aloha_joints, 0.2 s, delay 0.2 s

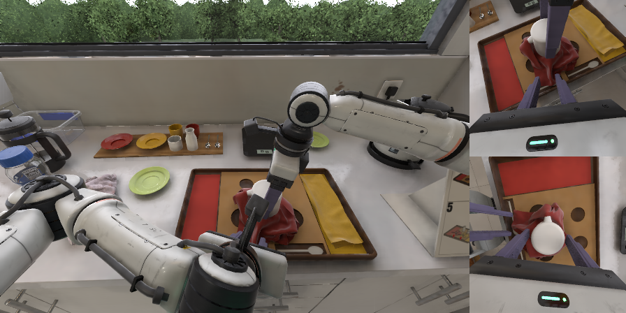R joints 86 36 -80 104 90 -89 -3, 457 -104 83, 5 15 -99, 94 -33 0, 96. L joints 73 9 -90 132 37 -104 94, 353 -50 61, 58 -22 -78, -35 -94 1, 40. Torso joints 334. Base. Head -3 39. Camera 156 -4 464, 78 -4 -63, -5 -100 0
[1.283, 0.152, -1.568, 2.310, 0.651, -1.821, 1.637, 0.31, 1.509, 0.636, -1.398, 1.820, 1.563, -1.554, -0.055, 0.75, 0.334, 0.000, 0.000, 0.000, -0.053, 0.680]

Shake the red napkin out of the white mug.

[1.283, 0.152, -1.568, 2.310, 0.651, -1.820, 1.637, 0.31, 1.524, 0.574, -1.418, 1.759, 1.568, -1.615, -0.284, 0.75, 0.334, 0.000, 0.000, 0.000, -0.054, 0.680]
